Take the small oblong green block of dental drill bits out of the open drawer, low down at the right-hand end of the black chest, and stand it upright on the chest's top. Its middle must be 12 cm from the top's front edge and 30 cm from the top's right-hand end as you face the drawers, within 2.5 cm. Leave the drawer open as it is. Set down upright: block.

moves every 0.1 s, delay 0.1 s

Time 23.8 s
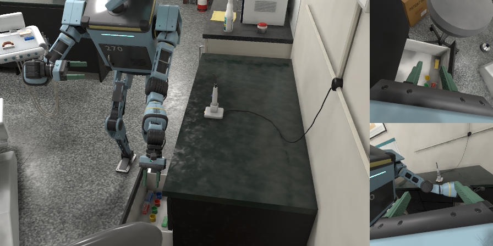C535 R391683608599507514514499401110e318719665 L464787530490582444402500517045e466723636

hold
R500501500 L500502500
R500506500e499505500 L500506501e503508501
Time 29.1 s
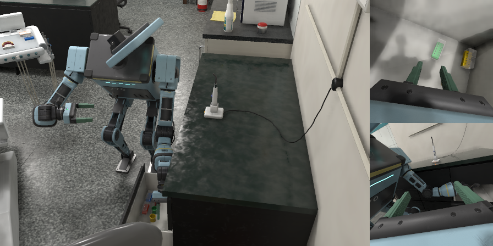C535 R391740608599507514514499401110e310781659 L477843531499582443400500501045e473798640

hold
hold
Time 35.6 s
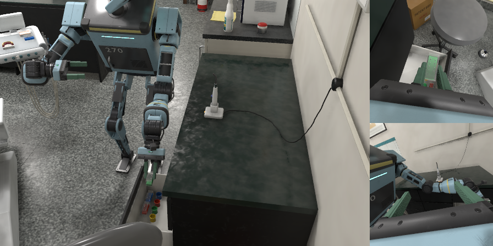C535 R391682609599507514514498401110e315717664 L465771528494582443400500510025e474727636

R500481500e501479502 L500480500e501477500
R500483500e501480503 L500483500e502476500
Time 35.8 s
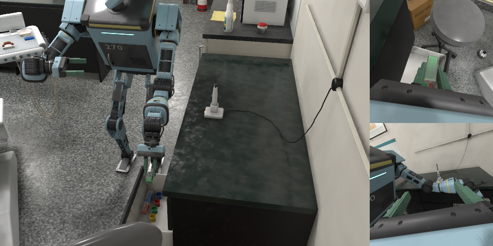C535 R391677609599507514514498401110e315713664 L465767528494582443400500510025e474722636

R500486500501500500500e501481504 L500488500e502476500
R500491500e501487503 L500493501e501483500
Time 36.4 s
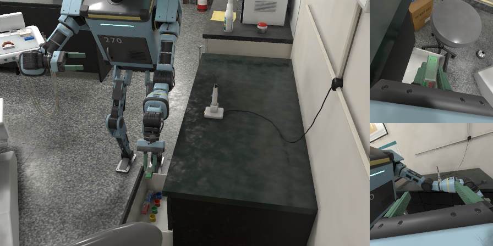C535 R391672609599507514514499401110e316705666 L465762528494582443400500510025e475712637

hold
hold
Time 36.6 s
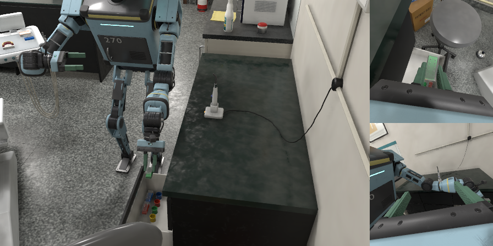C535 R391672609599507514514499401110e316705666 L465762528494582443400500510025e475712636

L501483505500495499500
L502466511500490500500
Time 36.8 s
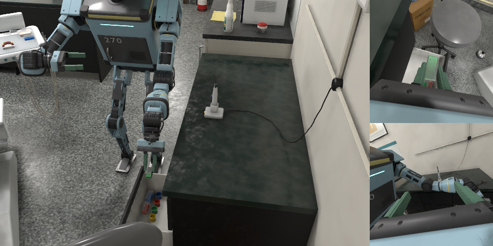C535 R391672609599507514514499401110e316705666 L465762528494582443400500510025e475712636

L503456515500487500500
L506453516500485500500
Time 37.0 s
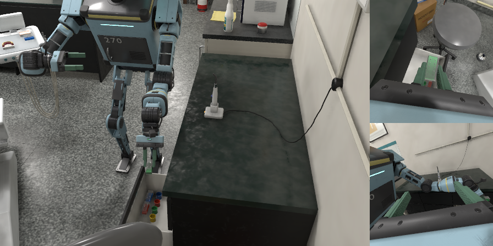C535 R391672609599507514514499401110e316705666 L465755531498582443400500503025e474715639

L513455518501483500500
L523460520501483500500
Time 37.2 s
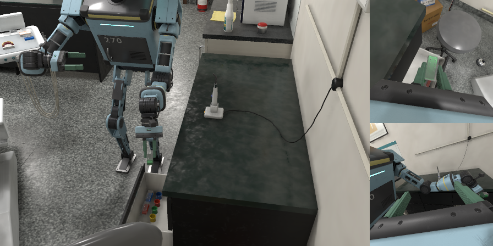C535 R391671609599507514514499401110e316705666 L466745534505582443400500492025e472716641

R500500500 L534471521500483500500
L544483521500483500500
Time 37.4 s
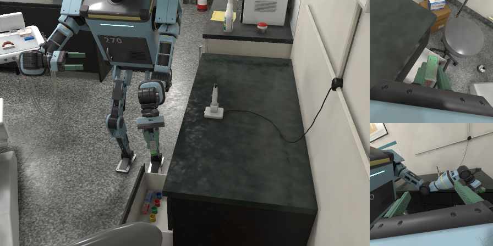C535 R391671609599507514514499401110e316705666 L471736538512582444402500479025e471717641

L550495519501485499500
L552501517501487499500
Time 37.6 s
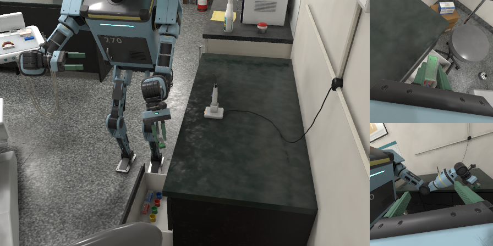C535 R391672609599507514514499401110e316705666 L480732543518582446405500467025e473719643

L553503517500488500500
L552503516500489500500
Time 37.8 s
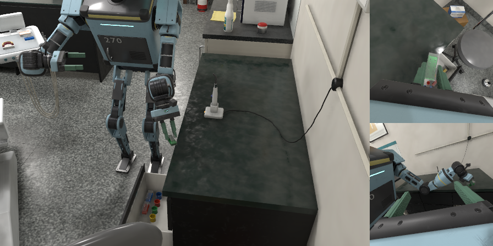C535 R391672609599507514514499401110e316705666 L491732547524582448409501458025e477721645

L547503515500489500500
L541504513500489500500
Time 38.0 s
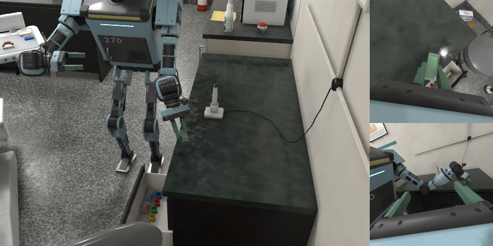C535 R391672609599507514514499401110e316705666 L502733551528582450413500451025e481723647

L534509509
L528515506500498499500
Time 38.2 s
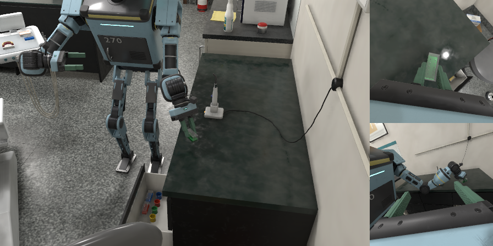C535 R391672609599507514514499401110e316705666 L511733554532582453417500444025e484724648

L519518502
L510516499
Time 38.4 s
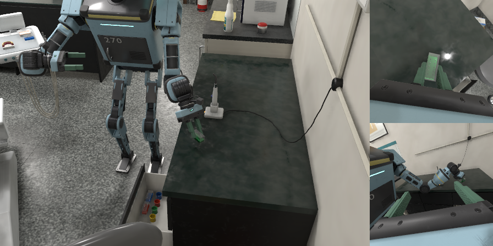C535 R391672609599507514514499401110e316705666 L518737555533582454418500442025e487725650

L504509499
L502502500
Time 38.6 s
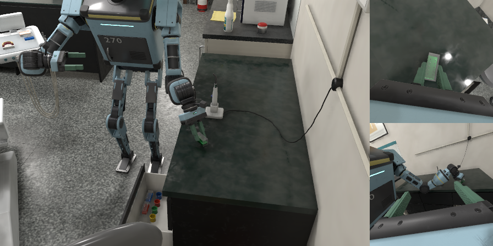C535 R391672609599507514514499401110e316705666 L520740555533582454418501442025e488726651

hold
hold
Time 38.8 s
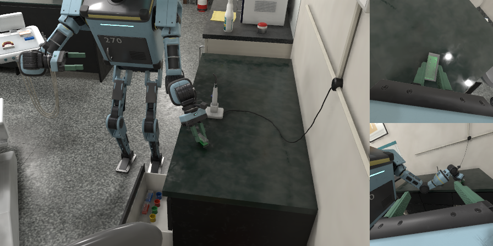C535 R391672609599507514514499401110e316705666 L520741555534582453418501442025e489726651

L499500500
L499502500
L500504500
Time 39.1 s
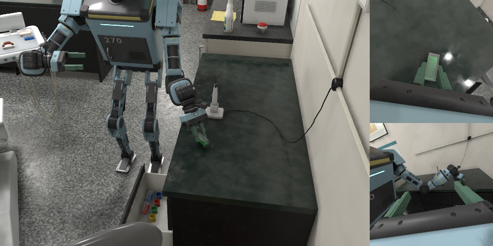C535 R391671609599507514514499401110e316705666 L520741555534582453418501442025e489726651

L500505500
L500505500
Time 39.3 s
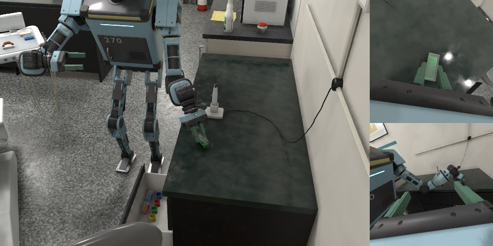C535 R391671609599507514514499401110e316705666 L520742555534582454418501442025e488726651

L500505500
L500505500
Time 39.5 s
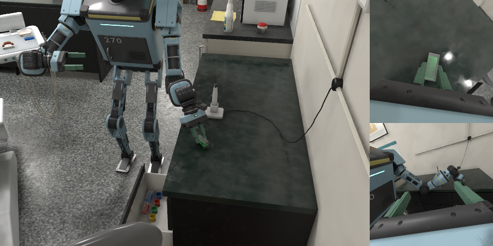C535 R391671609599507514514499401110e316705666 L520743555534582453418501442025e488726651

L500505500
L500500500
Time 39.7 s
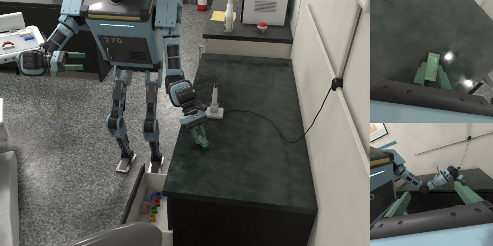C535 R391671609599507514514499401110e316705666 L520744555534582453418501442025e488726652

hold
hold
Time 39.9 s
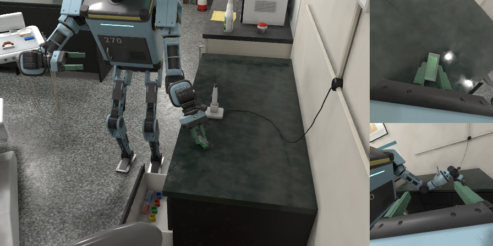C535 R391671609599507514514499401110e316705666 L520744555533582453418500442025e488726652

hold
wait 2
L500500500500500500523
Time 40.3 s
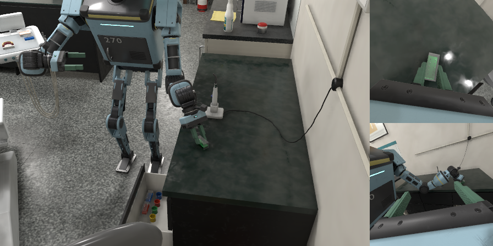C535 R391671609599507514514499401110e316705666 L520744555533582453418501442025e488726652

hold
hold
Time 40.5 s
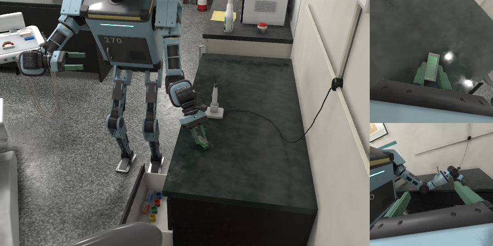C535 R391671609599507514514499401110e316705666 L520744555533582453418501442032e488726652

hold
L500500500500500500503
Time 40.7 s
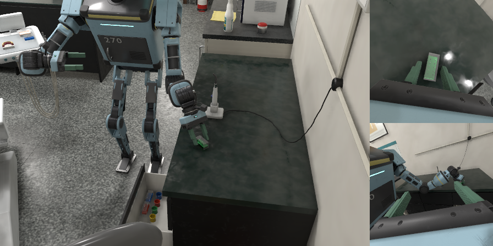C535 R391671609599507514514499401110e316705666 L520744555533582453418501442048e488726652

L497492504
L493480510500500500504
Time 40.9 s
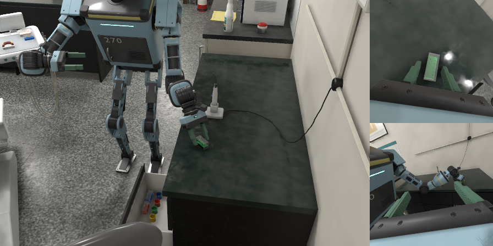C535 R391671609599507514514499401110e316705666 L520744555534582453418501442051e488726652

L489471513499500499500
L487468512497499498503
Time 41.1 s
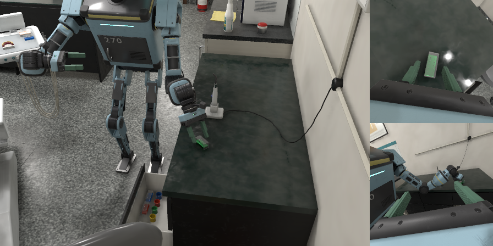C535 R391671608599507514514499401110e316705666 L519740557533582453418500442055e488727652

L487469509493499496500
L488473505490500493500
